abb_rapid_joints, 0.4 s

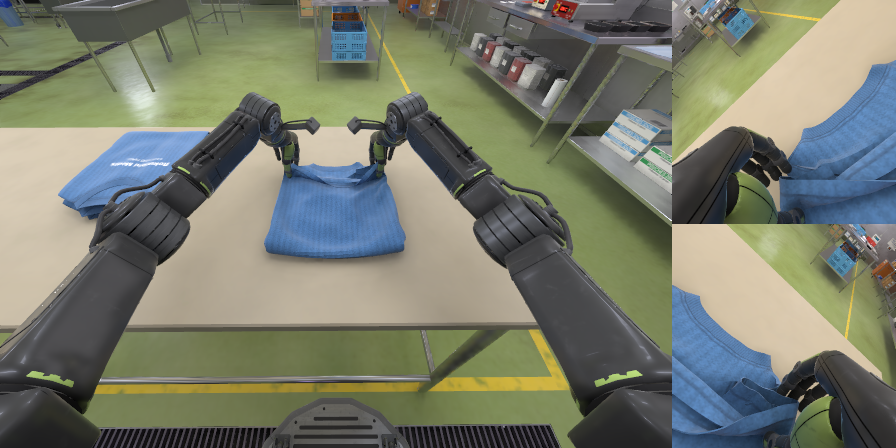R joints 74 11 -52 50 41 -71 23, 708 -116 843, -1 -1 -100, 99 11 -1, 37, tips 15 21 124, 21 73 125, 4 73 125, -13 70 122, -28 75 110. L joints 76 13 -57 50 45 -69 24, 708 124 842, -1 1 -100, -99 11 1, 37, tips 15 -21 124, 21 -73 125, 4 -73 125, -12 -72 122, -28 -75 110. Torso joints 294. Base. Head 0 47. Camera 104 0 1262, 68 0 -73, 0 -100 0
T_ROB_R: MoveAbsJ [74.5,11.2,-52.4,49.8,41.0,-70.6,23.1], vmax, fine, tool0;
T_ROB_R: g_MoveTo 36.7;
T_ROB_R: Set_thumb [14.8,21.1,124.3];
T_ROB_R: Set_index [20.8,73.1,125.0];
T_ROB_R: Set_middle [4.0,72.6,125.0];
T_ROB_R: Set_ring [-12.7,70.4,121.9];
T_ROB_R: Set_little [-28.0,74.9,109.7];
T_ROB_L: MoveAbsJ [75.8,13.2,-56.6,50.2,45.0,-69.2,23.8], vmax, fine, tool0;
T_ROB_L: g_MoveTo 37.4;
T_ROB_L: Set_thumb [14.6,-20.8,124.4];
T_ROB_L: Set_index [21.0,-73.0,125.1];
T_ROB_L: Set_middle [4.2,-73.2,125.4];
T_ROB_L: Set_ring [-12.4,-71.9,121.8];
T_ROB_L: Set_little [-27.7,-75.0,109.6];
Set_torso [294.1];
Set_base [0.0,0.0,0.0];
Set_head [-0.1,47.0];

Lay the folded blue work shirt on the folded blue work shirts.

T_ROB_R: MoveAbsJ [73.3,12.0,-52.1,52.3,38.3,-63.0,23.1], vmax, fine, tool0;
T_ROB_R: g_MoveTo 50.4;
T_ROB_R: Set_thumb [14.8,13.6,124.3];
T_ROB_R: Set_index [20.7,79.9,124.9];
T_ROB_R: Set_middle [4.1,80.1,125.0];
T_ROB_R: Set_ring [-12.7,80.4,121.9];
T_ROB_R: Set_little [-27.9,82.4,109.0];
T_ROB_L: MoveAbsJ [75.3,14.5,-58.5,52.9,42.9,-60.8,25.2], vmax, fine, tool0;
T_ROB_L: g_MoveTo 50.4;
T_ROB_L: Set_thumb [15.5,-13.7,124.4];
T_ROB_L: Set_index [21.1,-80.0,125.2];
T_ROB_L: Set_middle [4.2,-80.5,125.5];
T_ROB_L: Set_ring [-12.5,-80.4,121.8];
T_ROB_L: Set_little [-27.6,-82.6,108.7];
Set_base [0.1,0.0,0.0];
